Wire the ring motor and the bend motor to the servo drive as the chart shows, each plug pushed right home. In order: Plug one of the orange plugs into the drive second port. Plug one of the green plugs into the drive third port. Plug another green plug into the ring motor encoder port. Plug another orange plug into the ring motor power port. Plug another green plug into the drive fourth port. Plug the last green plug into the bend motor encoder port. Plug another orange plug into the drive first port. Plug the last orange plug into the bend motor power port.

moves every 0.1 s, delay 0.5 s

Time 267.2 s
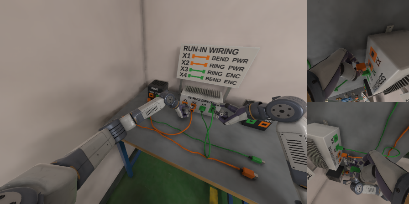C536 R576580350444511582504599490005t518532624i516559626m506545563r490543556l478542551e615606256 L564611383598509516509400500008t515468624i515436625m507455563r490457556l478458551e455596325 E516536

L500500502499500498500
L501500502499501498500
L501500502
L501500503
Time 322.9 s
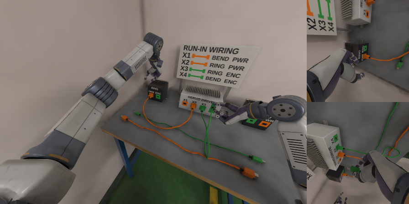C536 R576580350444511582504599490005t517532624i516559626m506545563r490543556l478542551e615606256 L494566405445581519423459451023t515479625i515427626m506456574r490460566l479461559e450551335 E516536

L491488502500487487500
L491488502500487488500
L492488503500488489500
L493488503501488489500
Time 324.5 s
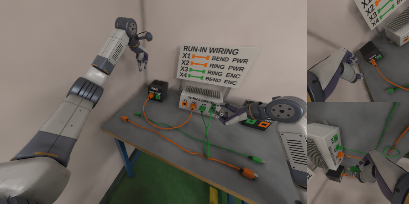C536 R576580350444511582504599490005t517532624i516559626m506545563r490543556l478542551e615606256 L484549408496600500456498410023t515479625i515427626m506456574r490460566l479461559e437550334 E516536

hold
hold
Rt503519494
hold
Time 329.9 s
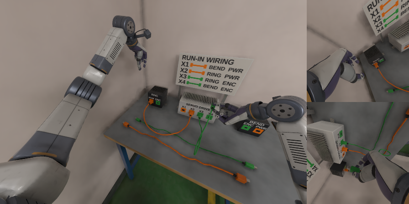C536 R576580350444511582504599490005t517532625i516559626m506545563r490543556l478542551e615606256 L484548408500600500459500409023t515479625i515427626m506456574r490460566l479461559e436550334 E516536

B500500546
B500500535
L502500499500500500500 B500500516
hold
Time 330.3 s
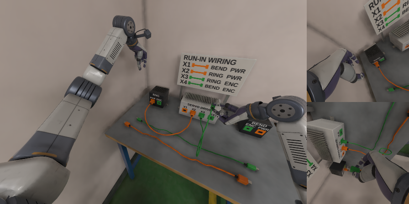C536 R576580350444510582504599490005t517532625i516559626m506545563r490543556l478542551e614606256 L484547408499600500459500409023t515479625i515427626m506456574r490460566l479461559e435550334 E516536

hold
hold
hold
hold
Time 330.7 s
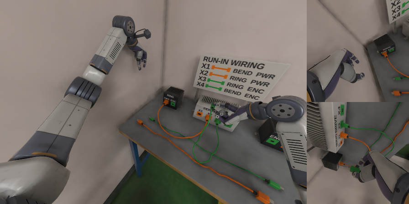C536 R576580350444511582504599490005t517532625i516559626m506545563r490543556l478542551e616606256 L484548408500600500459500409023t515479625i515427626m506456574r490460566l479461559e437550334 E516536

hold
hold
hold
hold
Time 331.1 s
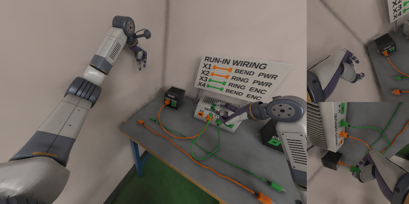C536 R576580350444511582504599490005t518532625i516559626m506545563r490543556l478542551e614606256 L483548408500600500459500409023t515479625i515427626m506456574r490460566l479461559e435550334 E516536

hold
hold
hold
hold
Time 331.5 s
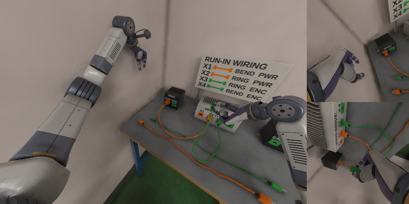C536 R576580350444511582504599490005t518532625i516559626m506545563r490543556l478542551e615606256 L483548408500600500459500409023t515479625i515427626m506456574r490460566l479461559e436550334 E516536

hold
hold
hold
hold
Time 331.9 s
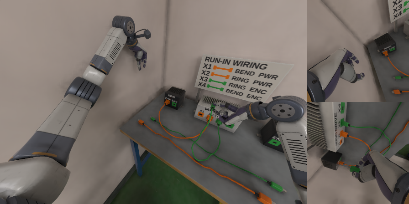C536 R576580350444511582504599490005t518532625i516559626m506545563r490543556l478542551e615606256 L483548408500600500459500409023t515479625i515427626m506456574r490460566l479461559e436550334 E516536

hold
hold
hold
Rt500519494
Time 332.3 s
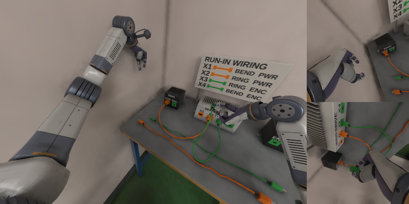C536 R576580350444511582504599490005t518532625i516559626m506545563r490543556l478542551e615606256 L483548408500600500459500409023t515479625i515427626m506456574r490460566l479461559e436550334 E516536

hold
hold
hold
hold
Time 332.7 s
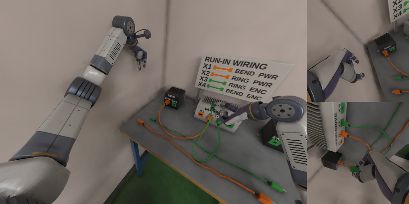C536 R576580350444511582504599490005t518532625i516559626m506545563r490543556l478542551e615606256 L483548408500600500459500409023t515479625i515427626m506456574r490460566l479461559e436550334 E516536

hold
hold
hold
hold
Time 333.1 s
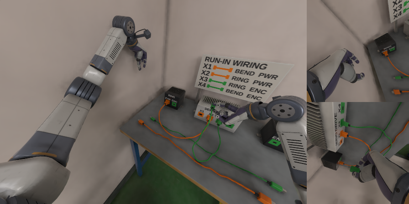C536 R576580350444511582504599490005t517532625i516559626m506545563r490543556l478542551e615606256 L483548408500600500459500409023t515479625i515427626m506456574r490460566l479461559e436550334 E516536

hold
hold
hold
hold
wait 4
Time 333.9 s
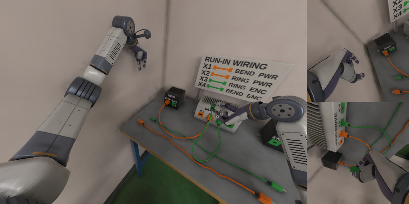C536 R576580350444511582504599490005t517532625i516559626m506545563r490543556l478542551e615606256 L483548408500600500459500409023t515479625i515427626m506456574r490460566l479461559e436550334 E516536

R497502502
R493504505
R489507509
R487509512
R484512515
R483513516
R482515517501500500500
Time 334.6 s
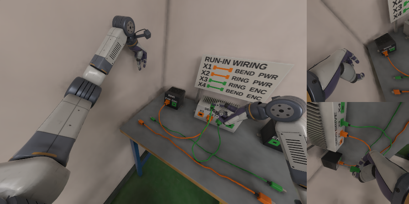C536 R575580350444511582504599490005t517532625i516559626m506545563r490543556l478542551e615606256 L483548408500600500459500409023t515479625i515427626m506456574r490460566l479461559e436550334 E516536

R482516517
R482517518
R483516518e480509511
R482516519e473513513
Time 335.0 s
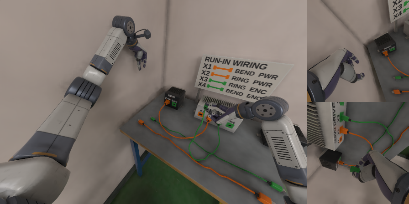C536 R569584355444511582504599490005t517532625i516559626m506545563r490543556l478542551e611607259 L483548408500600500459500409023t515479625i515427626m506456574r490460566l479461559e436550334 E516536

R481516518e469514512
R483516517
R484515517501501499500t503521493i504480492
R485516516t502519494i503482493
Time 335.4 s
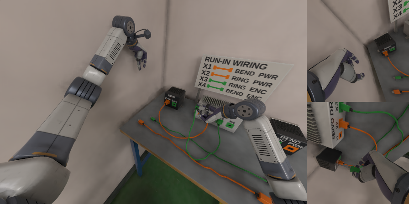C536 R562591363444510582504599491005t517532625i516559626m506545563r490543556l478542551e606610263 L483548408500600500459500409023t515479625i515427626m506456574r490460566l479461559e436550334 E516536

R485517517
R485518517i501481492
R484518518t502519494
R484517518t503521493i504480492
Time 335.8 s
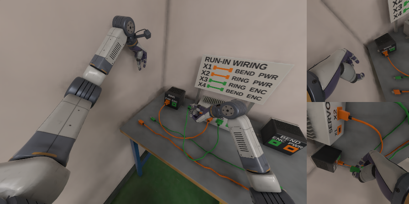C536 R555597370444510582504600491005t517532625i516559626m506545563r490543556l478542551e595614268 L484548408500600500459500409023t515479625i515427626m506456574r490460566l479461559e436550334 E516536

R485517517t503525491i505476490
R485518517t503521493i504480492
R484518518t502519493i503481492
R485518519t502520493i504479492
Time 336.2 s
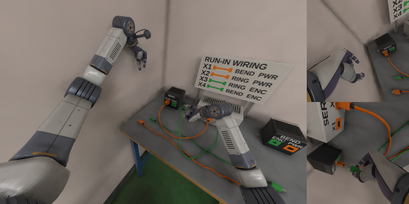C536 R549604377445510583504600491005t517532625i516559626m506545563r490543556l478542551e589616270 L483548408500600500459500409023t515479625i515427626m506456574r490460566l479461559e436550334 E516536

R485518518t502524491i504476489
R486519518t503528489i505472487
R488519518t503531486i505469484
R489518517t503535484i507466482
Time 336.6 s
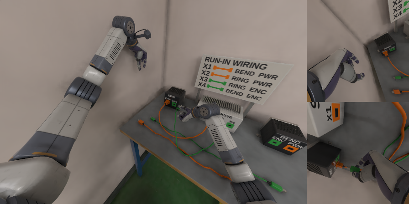C536 R543612384445510583504600491005t518532625i517559626m506545563r490543556l478542551e583616274 L483548408500600500459500409023t515479625i515427626m506456574r490460566l479461559e436550334 E516536

R492516515t504537481i508463479
R494513514
R497510512t503534484i507466481
R499508510t502532485i507467482
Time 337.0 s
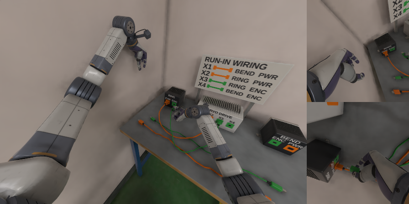C536 R537619392445509583504600492005t518532625i516559626m506545563r490543556l478542551e577615277 L483548408500600500459500409023t515479625i515427626m506456574r490460566l479461559e436550334 E516536

R500506508t500524490i505474488m500501499
R500503505t499517494i503481492
hold
hold
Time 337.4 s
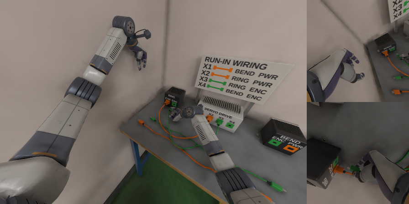C536 R534625398445509583504600492004t519533624i516559626m506545563r490543556l478542551e572613281 L483548408500600500459500409023t515479625i515427626m506456574r490460566l479461559e436550334 E516536

hold
hold
hold
hold
